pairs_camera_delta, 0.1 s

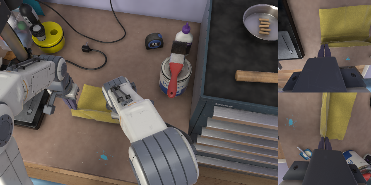R -55 74 908, -1 31 95, 18 -93 31, 2. L -225 46 924, 2 45 89, 98 16 -10, 2. Camera 924, -1 -45 -89

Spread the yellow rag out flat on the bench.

R: position x=-3 y=+21 z=+6 rotation rx=+0.7 ry=+0.9 rz=-0.1 grip=+1 | L: position x=-3 y=+20 z=+7 rotation rx=+0.0 ry=+0.0 rz=+0.0 grip=+2
